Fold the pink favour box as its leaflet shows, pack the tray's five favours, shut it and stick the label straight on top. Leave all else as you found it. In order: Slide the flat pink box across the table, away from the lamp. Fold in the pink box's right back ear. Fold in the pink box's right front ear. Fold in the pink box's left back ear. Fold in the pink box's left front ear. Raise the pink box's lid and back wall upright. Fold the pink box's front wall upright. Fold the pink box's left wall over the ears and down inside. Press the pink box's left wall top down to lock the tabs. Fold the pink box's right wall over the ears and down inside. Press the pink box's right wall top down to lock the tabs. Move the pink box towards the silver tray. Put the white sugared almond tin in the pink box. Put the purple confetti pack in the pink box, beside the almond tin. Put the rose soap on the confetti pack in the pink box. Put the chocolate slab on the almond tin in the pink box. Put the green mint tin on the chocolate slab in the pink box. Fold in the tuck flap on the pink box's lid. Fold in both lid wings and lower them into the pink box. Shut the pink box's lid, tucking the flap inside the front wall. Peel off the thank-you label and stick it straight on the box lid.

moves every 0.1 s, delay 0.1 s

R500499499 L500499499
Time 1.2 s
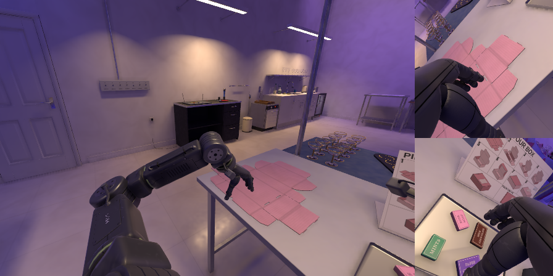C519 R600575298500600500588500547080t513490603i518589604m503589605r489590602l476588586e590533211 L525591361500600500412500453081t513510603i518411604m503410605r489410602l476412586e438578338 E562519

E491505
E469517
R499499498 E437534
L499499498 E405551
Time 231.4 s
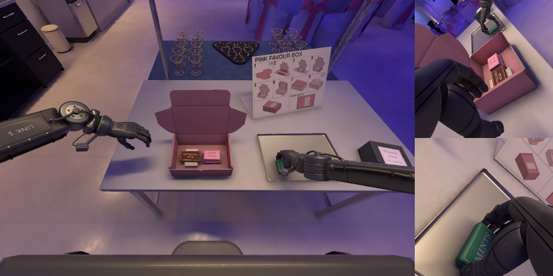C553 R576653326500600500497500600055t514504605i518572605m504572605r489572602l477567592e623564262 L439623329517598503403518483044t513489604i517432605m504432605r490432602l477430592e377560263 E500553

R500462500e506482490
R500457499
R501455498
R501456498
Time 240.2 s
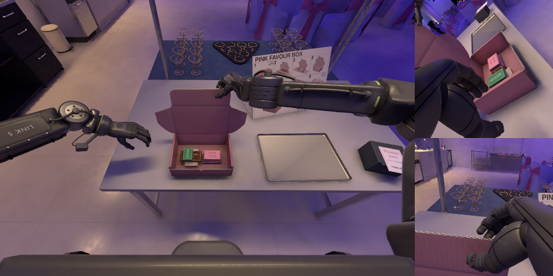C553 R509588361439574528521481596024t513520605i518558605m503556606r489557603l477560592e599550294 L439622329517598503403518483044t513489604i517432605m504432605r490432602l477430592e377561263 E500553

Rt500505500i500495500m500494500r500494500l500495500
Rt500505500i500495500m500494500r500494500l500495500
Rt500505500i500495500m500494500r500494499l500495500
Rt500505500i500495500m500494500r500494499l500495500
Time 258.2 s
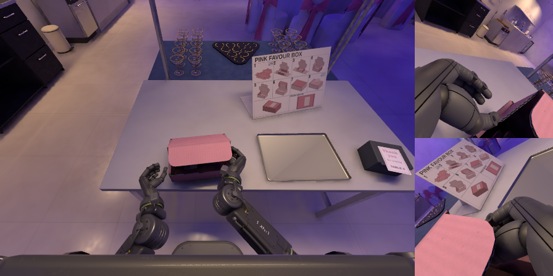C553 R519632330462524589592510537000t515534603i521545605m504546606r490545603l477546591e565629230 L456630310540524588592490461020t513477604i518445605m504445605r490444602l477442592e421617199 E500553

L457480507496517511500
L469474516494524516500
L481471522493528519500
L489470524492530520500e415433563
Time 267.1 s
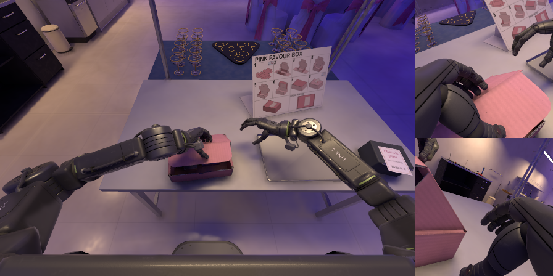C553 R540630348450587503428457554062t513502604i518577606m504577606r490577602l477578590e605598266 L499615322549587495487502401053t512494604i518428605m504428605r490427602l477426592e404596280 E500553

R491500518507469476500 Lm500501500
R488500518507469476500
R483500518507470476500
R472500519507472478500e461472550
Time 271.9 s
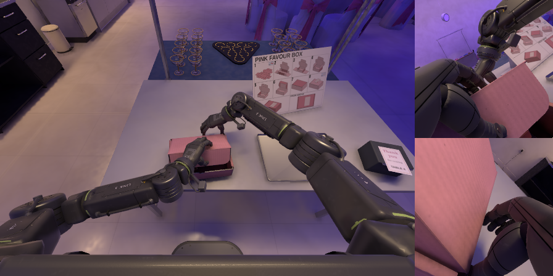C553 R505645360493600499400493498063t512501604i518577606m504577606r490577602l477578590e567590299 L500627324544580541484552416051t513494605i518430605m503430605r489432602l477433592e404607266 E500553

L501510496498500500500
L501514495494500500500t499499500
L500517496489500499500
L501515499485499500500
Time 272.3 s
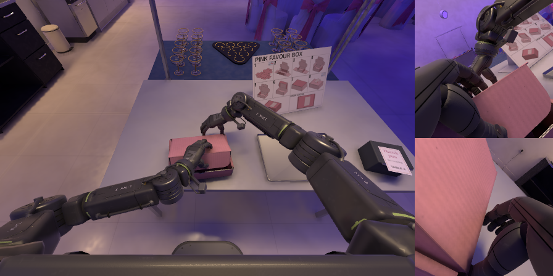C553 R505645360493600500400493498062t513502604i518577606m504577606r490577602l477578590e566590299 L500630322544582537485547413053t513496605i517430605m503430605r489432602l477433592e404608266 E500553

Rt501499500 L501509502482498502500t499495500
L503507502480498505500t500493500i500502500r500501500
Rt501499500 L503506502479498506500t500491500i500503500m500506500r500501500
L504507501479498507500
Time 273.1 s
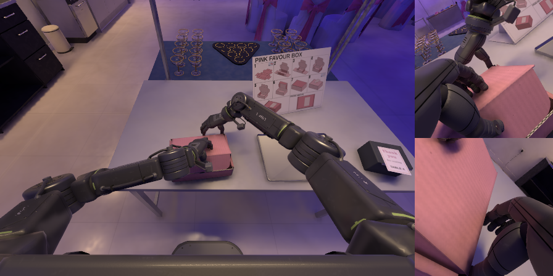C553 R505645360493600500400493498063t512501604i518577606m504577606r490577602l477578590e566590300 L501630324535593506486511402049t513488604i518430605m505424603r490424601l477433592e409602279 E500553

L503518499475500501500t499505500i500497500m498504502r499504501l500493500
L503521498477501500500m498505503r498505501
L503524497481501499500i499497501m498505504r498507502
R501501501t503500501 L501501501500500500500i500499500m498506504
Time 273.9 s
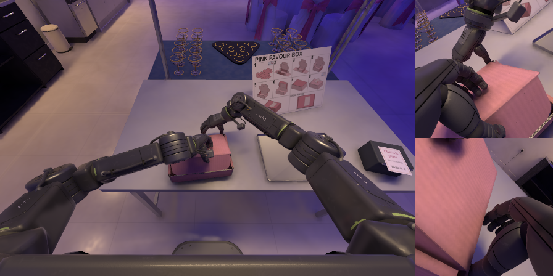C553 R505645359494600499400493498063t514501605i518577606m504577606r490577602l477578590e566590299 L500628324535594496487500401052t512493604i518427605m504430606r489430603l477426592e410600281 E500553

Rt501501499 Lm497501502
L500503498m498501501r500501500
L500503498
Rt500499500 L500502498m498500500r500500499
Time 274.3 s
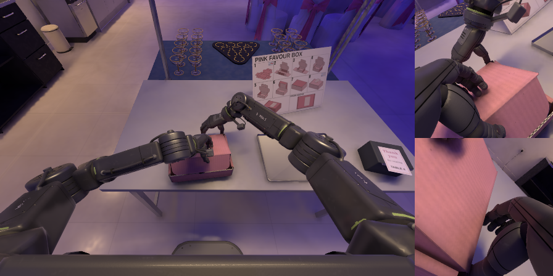C553 R505646359493600499400493498061t514503604i518577606m504577606r490577602l477578590e566590299 L500627324535593494487499401052t512493604i518428605m503429607r488430603l477426592e410600282 E500553

L500501499r501499499
Rt500498500 L500500499
L500500499500500499500r501498500
L498500498502500494500r500498500
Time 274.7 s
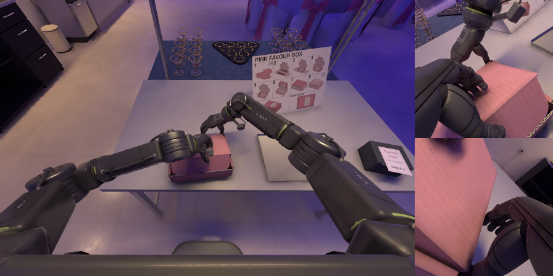C553 R505645359493600499400493498062t513502604i518577606m504577606r490577602l477578590e566590299 L501627324535593494486498401053t512493604i518428605m502428606r489429602l477426592e410600282 E500553

L497499497505501491500m500500499
L496499496508501489500r500499500
L496499495511502490500m501499499
L497500495514501493500m502499499
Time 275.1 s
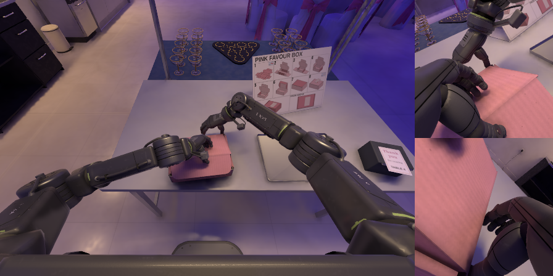C553 R505645359493600499400493498063t513501604i518577606m504577606r490577602l477578590e566590299 L500627323545589500485507401053t513494604i518428605m502428606r489428602l477426592e406601276 E500553

L498502495516501497500
L499503495517501500500m501500500
L500503495518500501500
L500503495519500502500
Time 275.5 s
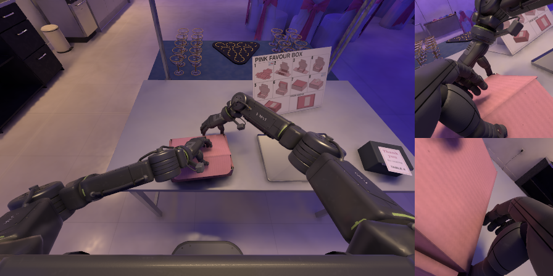C553 R505646359493600499400493498063t513501604i518577606m504577606r490577602l477578590e566590299 L499627323547587516485526405054t514494604i518428605m503428605r489428602l477426592e404605270 E500553

L501504495519500502500t497499500e500511484
L501505495519500502500
L501505497517500502500t496498501
Rt500499500 L500505499516500502500
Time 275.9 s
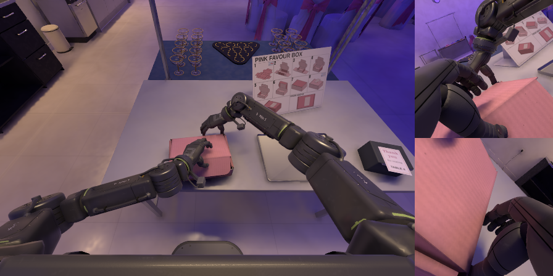C553 R505646359493600499400493498063t513501604i518577606m504577606r490577602l477578590e566590299 L500628322545583533484544412055t514495605i518428605m503428605r489428602l477426592e404608265 E500553

L500506503513500501500
Rt499500500 L499506507t496496500
Rt501501501 L500506509503500500500
hold
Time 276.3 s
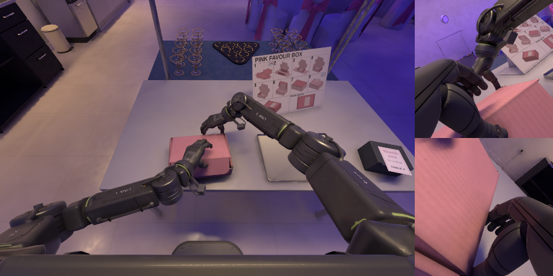C553 R505645360493600500400493498064t510500604i517577606m504577606r490577602l477578590e566590299 L499629323544580541483553417057t513497605i518428605m503428605r489428602l477426592e404610262 E500553

Lt496492499
Rt503503501 Lt495489499
Rt503509500i500497500m500498499 Lt495487500
Rt504515500i500493500m500496499 Lt494487500
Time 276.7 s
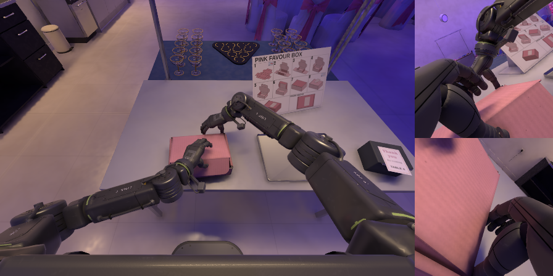C553 R505645360493600499400493498064t509500605i517577606m504577606r490577602l477578590e566590300 L500630324544580540483552416059t514499604i518428605m503428605r489428602l477426592e404610263 E500553

Rt504518500i501491501m500496500 Lt494486500
Rt503511500i501495500m500498500 Lt494485499
Rt503502500i501499500m500501500 L500500502498500500500t494484499
Rt503495500i501501500m500502500 L501498502494501500500t493484499
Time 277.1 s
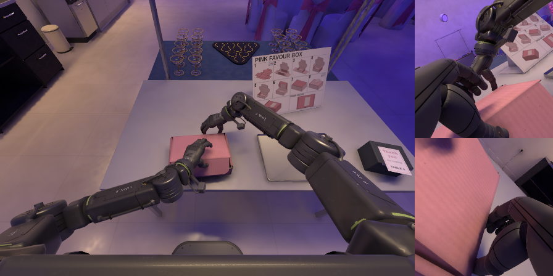C553 R505645360493600499400493498045t510514605i516572606m504573605r490577602l477578590e566590300 L500630324544580540483551416057t514497604i518428605m503428605r489428602l477426592e404610263 E500553

Rt503493500i501502500m500502500 L500495503490501499500t493484499
Rt502493500i501503500m500502500 L500492505487501499500
Rt502493500 L499491506485500499500
L500490507485500499500e499483522
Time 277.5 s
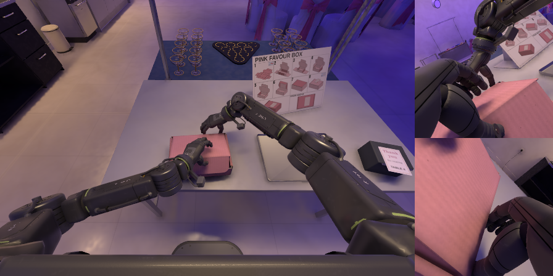C553 R505645360493600499400493498052t510509605i516573606m504576605r490577602l477578590e566590299 L500628324546584528483539409050t511491604i518428605m503428605r489428602l477426592e404607267 E500553

Rt502495500i502503500m500501500 L500491508484500499500e499482523
L499492508484500498500t497492500
Rt503496500 L499493508483500498500t498493500
L499492508483500498500t499494500
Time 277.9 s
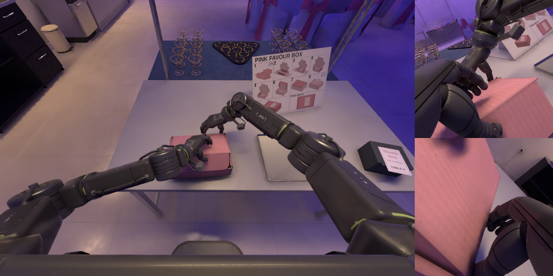C553 R505646360493600499400493498056t510506605i516574606m504576605r490577602l477578590e566590299 L500626326547587514484524404049t510490604i518428605m503428605r489428602l477426592e404603272 E500553

L499492508483500499500
Rt502497500 L499492509484500499500t500495500
L499494506488500499500t500496500
L500496504
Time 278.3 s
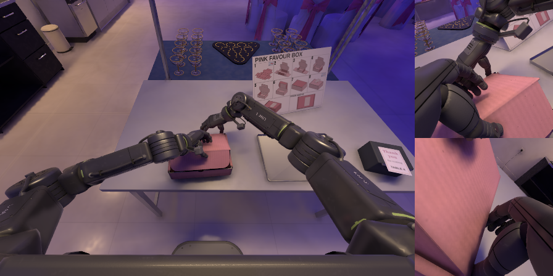C553 R505646360493600499400493498058t510505605i516574606m504576605r490577602l477578590e566590299 L499624328549587496484504401051t511491605i518428605m503428605r489428602l477426592e404597279 E500553

Lt500496500
hold
hold
Lt500496499
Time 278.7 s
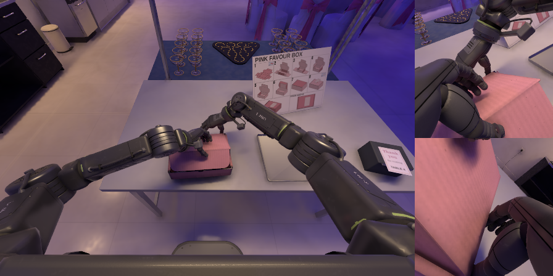C553 R505646360493600499400493498058t510504605i516574606m504576605r490577602l477578590e566590299 L499624328549587493484502401052t511492605i518428605m503428605r489428602l477426592e404597279 E500553

hold
Ri501502500 Lt501496499
hold
hold
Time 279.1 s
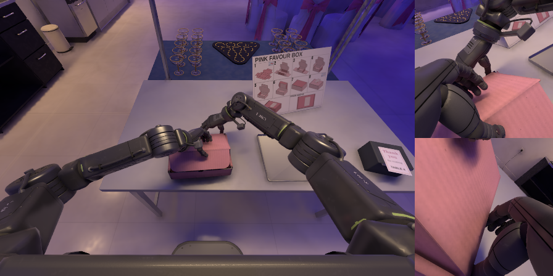C553 R505646360493600499400493498059t510504605i516575606m504576605r490577602l477578590e566590299 L499624328549587493484502401053t512493604i518428605m503428605r489428602l477426592e404597279 E500553

Lt500495500
hold
L500499500499501500500t500495501
L500497499494501500500
L500494498491502499500
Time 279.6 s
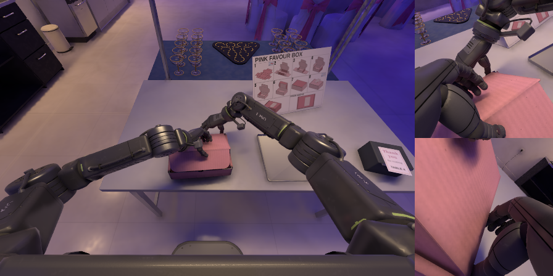C553 R505646360493600499400493498059t510504605i516575606m504576605r490577602l477578590e566590299 L499623328549587491483500401053t512493605i518428605m503428605r489428602l477426592e404596280 E500553

L500492494492502499500
L499492490498502500500
L500493485507501501500t500499500
L500496483514500501500t500503500
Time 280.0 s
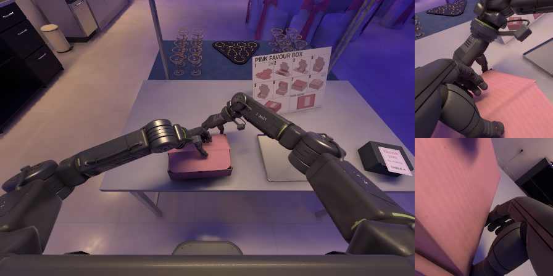C553 R505646359493600499400493498060t512503605i517576606m504576605r490577602l477578590e566590299 L499621326549586486481495402049t512489605i518428605m503428605r489428602l477426592e404595281 E500553

L502498482518500501500t500504500
L503499484517500501500e497510488
L502500489512500501500
hold
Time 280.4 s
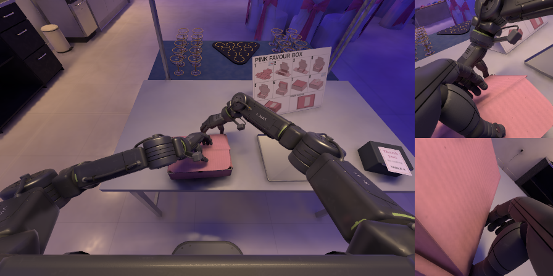C553 R505646359493600499400493498060t512503605i517576606m504576605r490577602l477578590e566590299 L500621321548588503481514403052t512493605i518428605m503428605r489428602l477426592e402598276 E500553

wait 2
L501499499
hold
L501502498504500500500
L501505496509500500500
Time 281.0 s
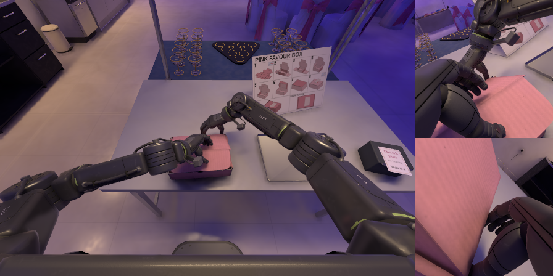C553 R505646359493600499400493498060t512503605i517576606m504576605r490577602l477578590e566590299 L500621321548588505481516403052t512493605i518428605m503428605r489428602l477426592e402599276 E500553

L501507496513500501500
L501507497516500501500
L501507499517500501500
L500507501517500501500
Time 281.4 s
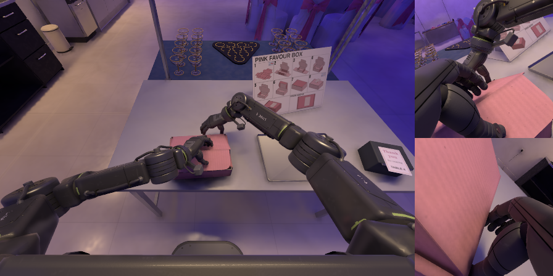C553 R505646359493600499400493498060t512503605i517576606m504576605r490577602l477578590e566590299 L500623321547586518481529406053t513493605i518428605m503428605r489428602l477426592e402603271 E500553

L500508505515500501500
L499509508511500501500t500500499
L499509511
L499509512
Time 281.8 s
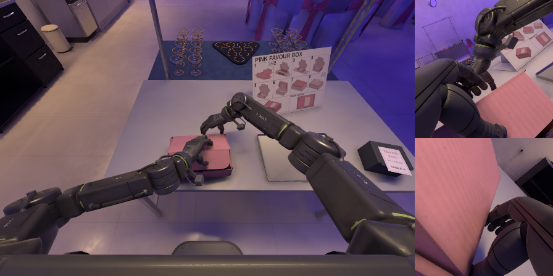C553 R505646359493600499400493498060t512503605i517576606m504576605r490577602l477578590e566590299 L500625323546583531481543412054t514495604i518428605m503428605r489428602l477426592e402605268 E500553

L499509512500500500500t498498500
L499509512499500500500
L500507509t497496500
hold
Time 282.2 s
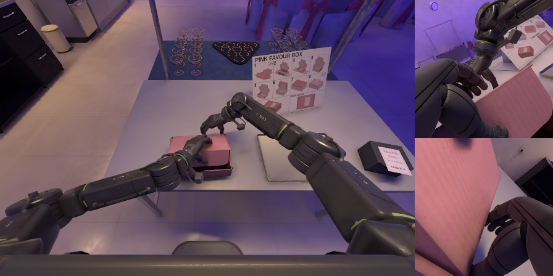C553 R505646360493600499400493498060t512503605i517576606m504576605r490577602l477578590e566590299 L499628327546583531481543412056t515496604i518428605m503428605r489428602l477426592e403605268 E500553

L500502502t496495501
L500501501500500500500t496495501
Lt495494501
L500500500t495493500
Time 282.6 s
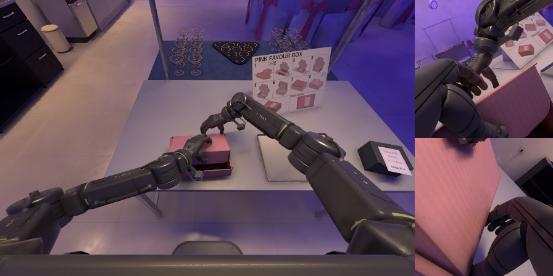C553 R505646360493600499400493498060t512503605i517576606m504576605r490577602l477578590e566590299 L499629328546583530481543412056t514496605i518428605m503428605r489428602l477426592e403605269 E500553

hold
hold
L500503499502500500500t496494500e499500499
L499506497504500500500t496494499e499502496
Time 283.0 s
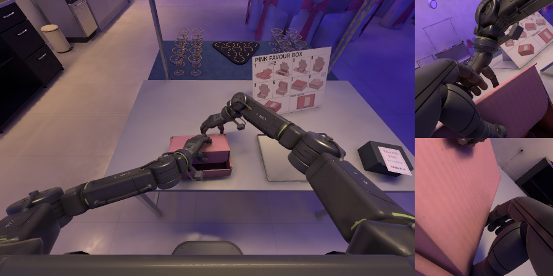C553 R505646360493600499400493498060t512503605i517576606m504576605r490577602l477578590e566590299 L499629328546583530481542412054t513494605i518428605m503428605r489428602l477426592e403605269 E500553

L500510496506501500500
L500512495508501501500
L500513494509500501500t495496500
L500512494510500501500
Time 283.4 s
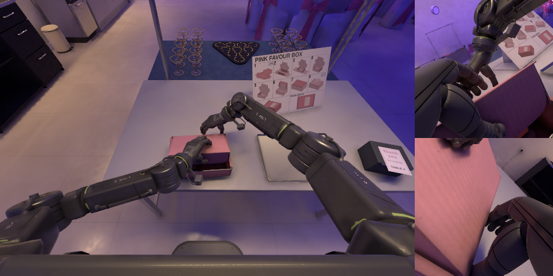C553 R505646360493600499400493498060t512503605i517576606m504576605r490577602l477578590e566590299 L499632327546582535480548415051t513492604i518428605m503428605r489428602l477426592e403607265 E500553

L500509495
Lt496497500
L500502499502500500500t496498500
hold
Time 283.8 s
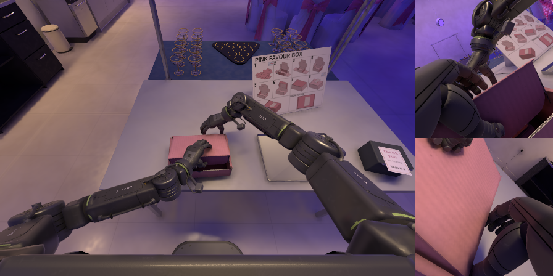C553 R505646360493600499400493498060t512503605i517576606m504576605r490577602l477578590e566590299 L499635326545579541480554418051t512491605i518428605m503427605r489428602l477426592e403610262 E500553

Lt497499500
hold
L501499497t497499500
L501499492
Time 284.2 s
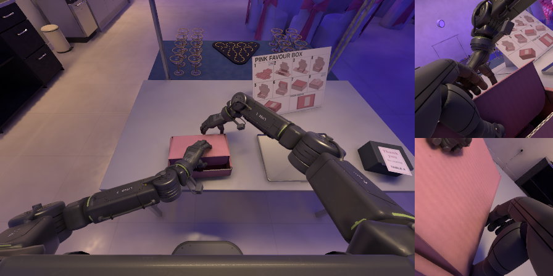C553 R505646360493600499400493498060t512503605i517576606m504576605r490577602l477578590e566590299 L499635325545579541480554418052t512492605i518428605m503427605r489427602l477426592e404610262 E500553

L501498489497500500500t497499499m500501500
L500497490491500499500t498499499
L500496493486500499500m500502500
L500496497482500499500
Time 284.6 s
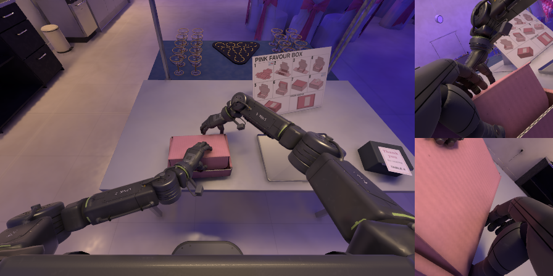C553 R505646359493600499400493498061t512503605i517576606m504576605r490577602l477578590e566590299 L499634323546581535480548414056t511495604i518427605m503425605r489426602l477426592e403609262 E500553

L500496500481501499500m500504499r500502500
L500497502480500500500t500498500m500505499r500503500
Rt501499500i501501499m500501500 L501498504481500501500t502500501e502483526
L502498504482499505500m500504500
